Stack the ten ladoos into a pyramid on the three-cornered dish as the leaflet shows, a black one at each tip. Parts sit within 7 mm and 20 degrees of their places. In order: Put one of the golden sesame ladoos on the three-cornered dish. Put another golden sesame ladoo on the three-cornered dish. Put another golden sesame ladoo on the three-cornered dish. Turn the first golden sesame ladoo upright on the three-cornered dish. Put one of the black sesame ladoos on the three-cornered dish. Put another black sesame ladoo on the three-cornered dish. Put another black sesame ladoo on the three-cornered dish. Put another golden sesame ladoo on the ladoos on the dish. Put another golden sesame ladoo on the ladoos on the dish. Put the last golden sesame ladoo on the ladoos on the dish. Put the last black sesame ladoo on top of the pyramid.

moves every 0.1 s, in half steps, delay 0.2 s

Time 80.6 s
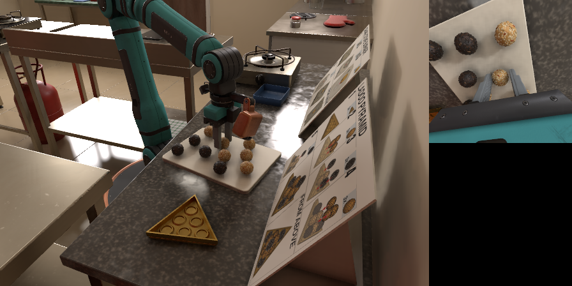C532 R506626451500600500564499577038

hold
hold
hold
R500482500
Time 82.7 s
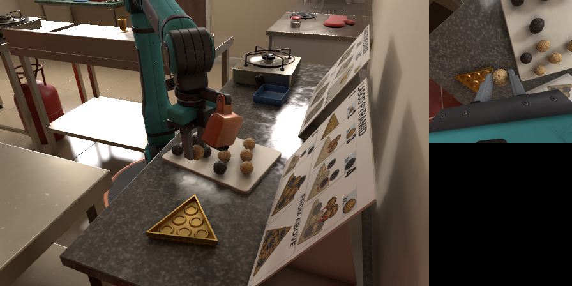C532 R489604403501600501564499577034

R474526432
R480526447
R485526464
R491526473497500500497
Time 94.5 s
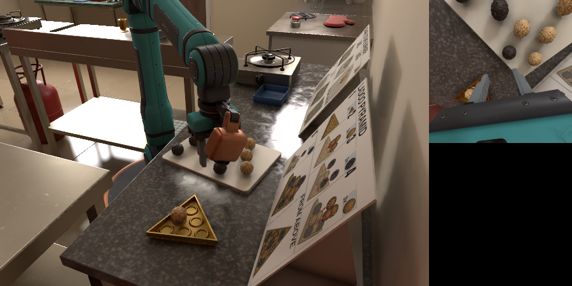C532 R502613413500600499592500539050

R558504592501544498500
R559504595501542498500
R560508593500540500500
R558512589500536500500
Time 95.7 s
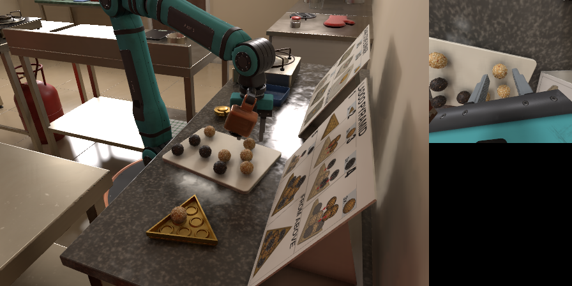C532 R526622449500600499599500483050

R499516502
R498512503
hold
hold
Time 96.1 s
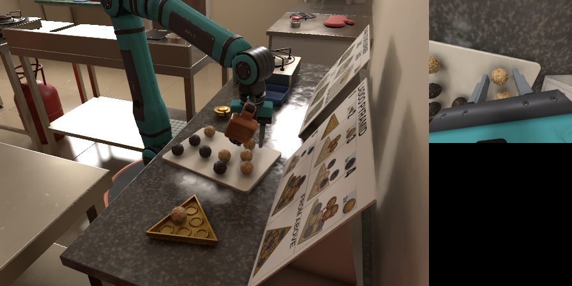C532 R526626449500600500599500484050

hold
hold
R500498500500500500496
hold
R499498502500500500496
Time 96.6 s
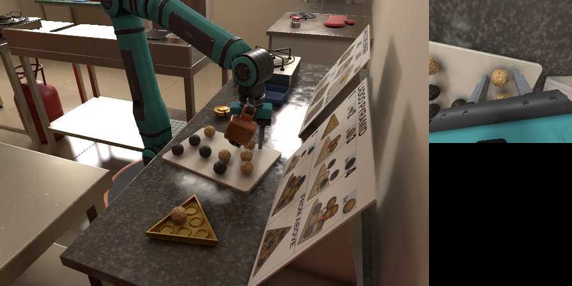C532 R526627449500600500599500484050

hold
R499498502500500500496
hold
R499498502500500500496
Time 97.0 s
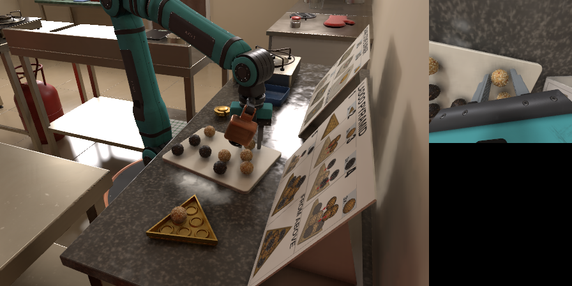C532 R526627449500600500599500484042

R499498502
R499498502500500500496
hold
R499498502500500500496
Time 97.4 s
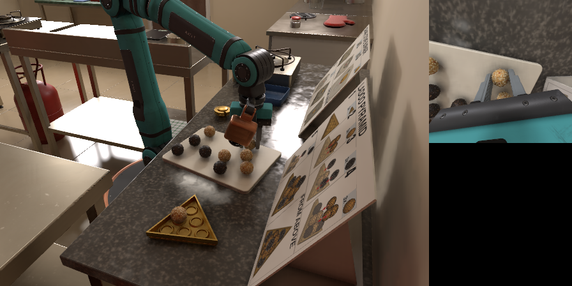C532 R526627449500600500599500484035

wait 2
R499488502
R499476502
R499462502
R496452499
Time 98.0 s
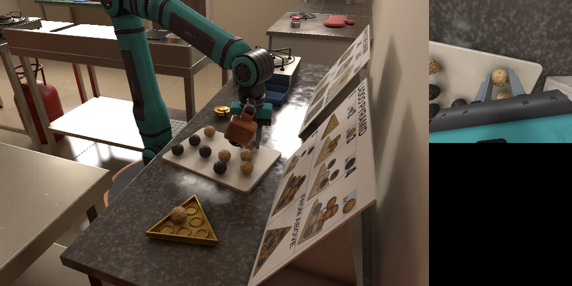C532 R526627449500600500599500484034

R491448486
R483450470
R474460448
R466470432
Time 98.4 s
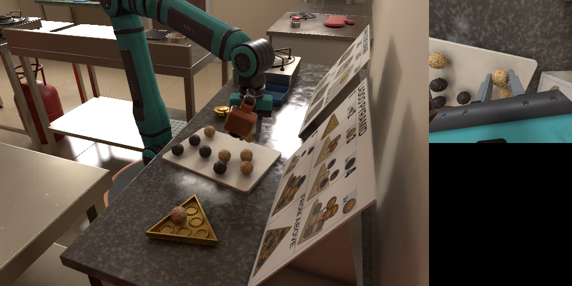C532 R525620448500600500599500484034

R459480421
R453484419
R452488421
R453490419
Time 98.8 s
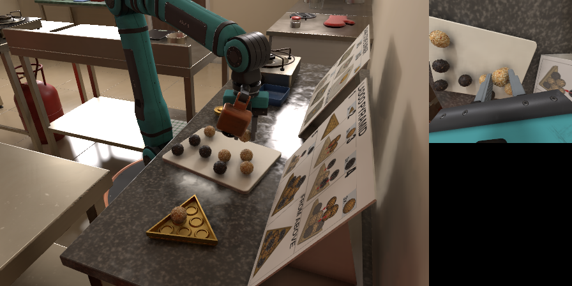C532 R520614438501600500599499484034

R453494419
R454496418
R453496419
R453496419
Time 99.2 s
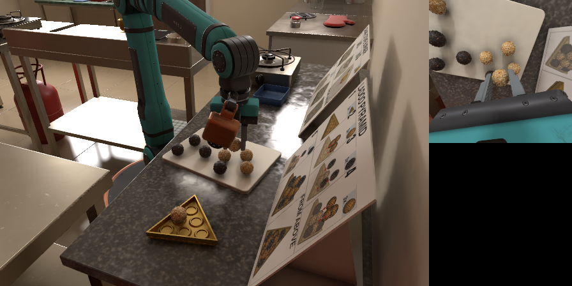C532 R512613423501600500599499484034

R452498421
R452500421
R453502419
R454504418
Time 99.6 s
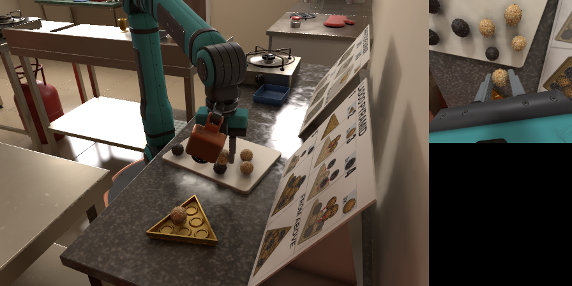C532 R505613409501600500599499484034

R454506418
R454506418
R455508421
R456510422
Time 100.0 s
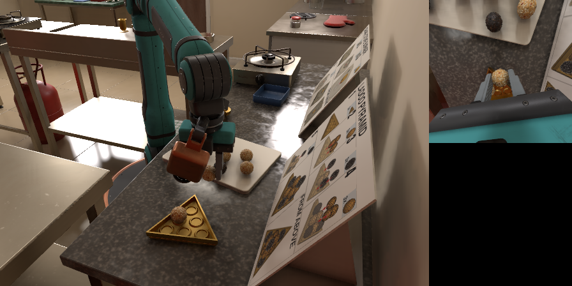C532 R497613395501600500599499484034

R457514427
R462518434
R469524449
R478530463
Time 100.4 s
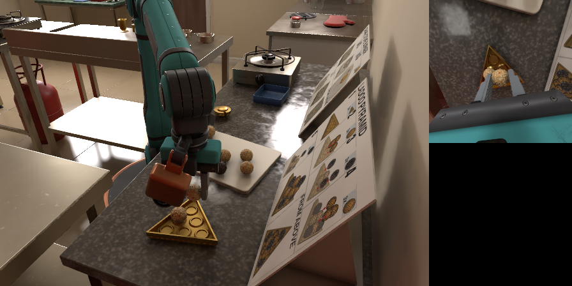C532 R489616381501600500599500484034

R487532480
R496532492
R498528499
R500526500
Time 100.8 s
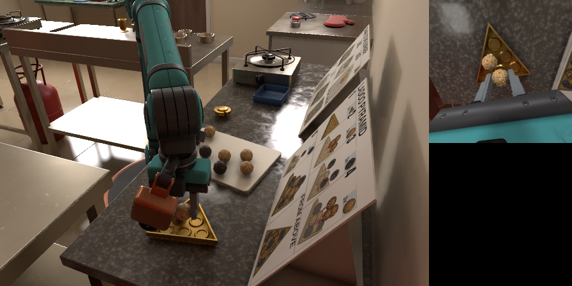C532 R485621373500600500599500484034

R500522500
R500518500
R499512502
R499508502
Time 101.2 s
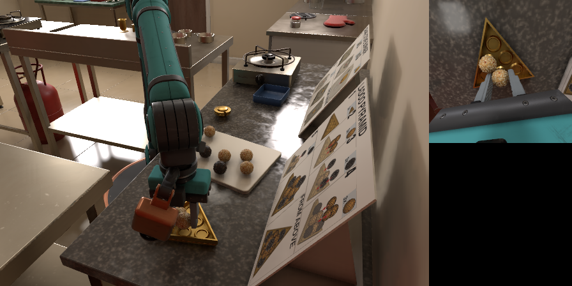C532 R485626372500600500599500484034

R500504503
hold
hold
R499498502
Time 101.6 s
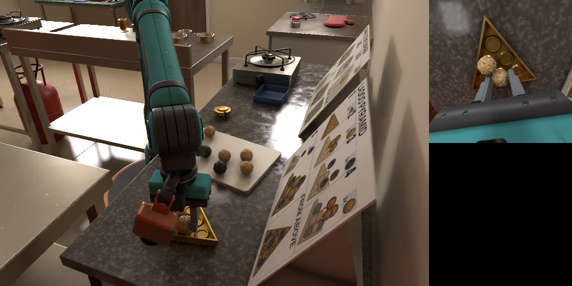C532 R485628372500600500599500484034

hold
R499498502500500500514
R499498502500500500511
hold
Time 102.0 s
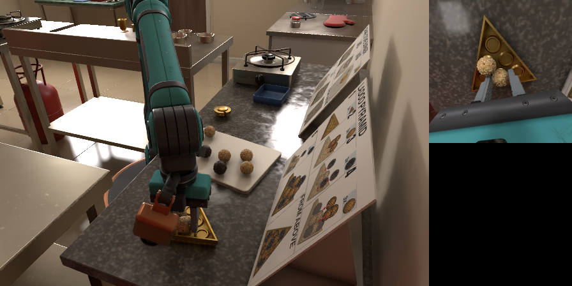C532 R485628372500600500599500484034

hold
R502496501
R502488501
R500478503
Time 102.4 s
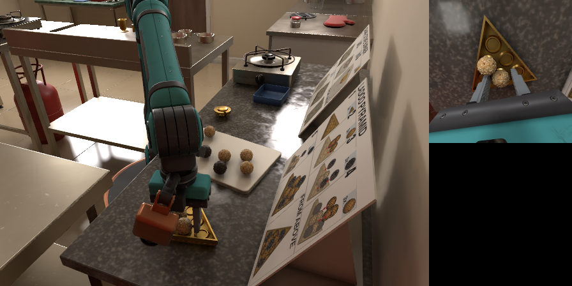C532 R485628372500600500599500484045

R499466502
R499456502
R499454502
R499458502
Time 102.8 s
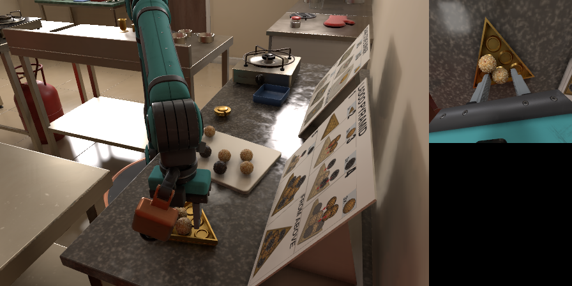C532 R485624372500600500599500484045

R499470502
hold
hold
hold
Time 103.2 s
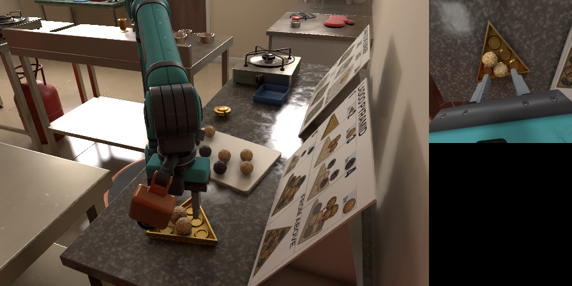C532 R485618372500600500599500484045

R501492516500504500500
R503486530500506500500
R506482552500510500500
R510484570500514500506
R511486588500520500500
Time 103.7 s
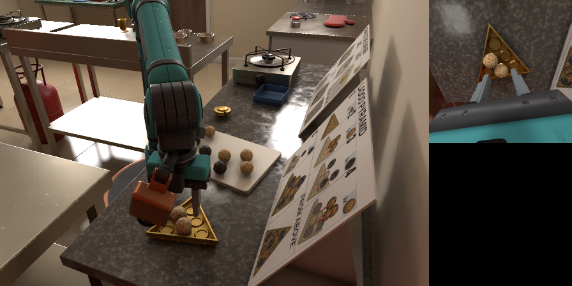C532 R485617374500600500598500482045

R514488601500526500500
R513490608500532500500
R514492614500534500500
R514494614500538500500
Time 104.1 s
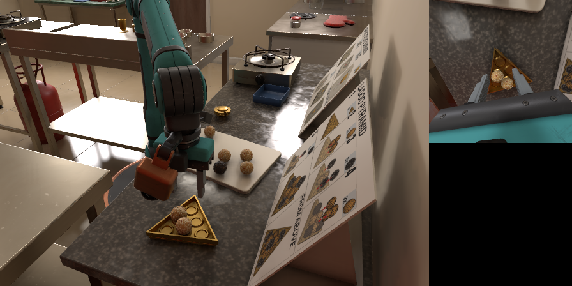C532 R487615388500600500596500471051

R514496614500540500500
R514498614501542498500
R516496615501542498500
R514494614501542498500
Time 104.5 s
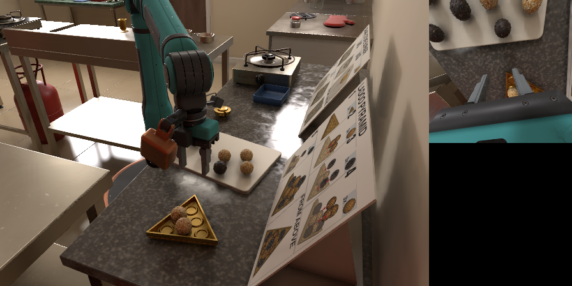C532 R489614407500600499587500451051

R514492614500542500500
R514496614500540500500
R514500614501540498500
R513502615503538500500
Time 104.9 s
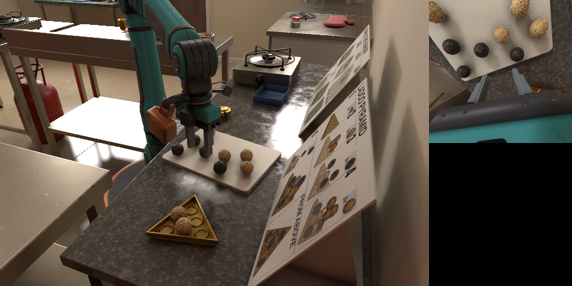C532 R492614427500600499571499430051

R513504615503538500500
R514504614503534500500
R515508609501530498500
R514514598501524498500
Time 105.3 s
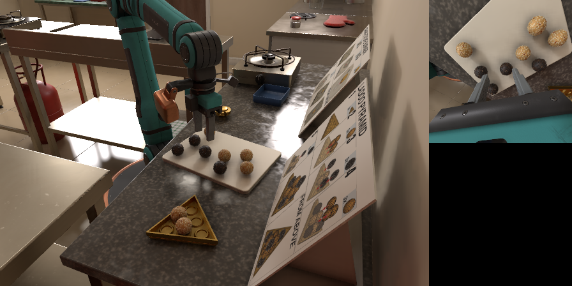C532 R495614446500600499553499415051

R511520581501520498500
R508530556
R507534533503508500500
R505536516
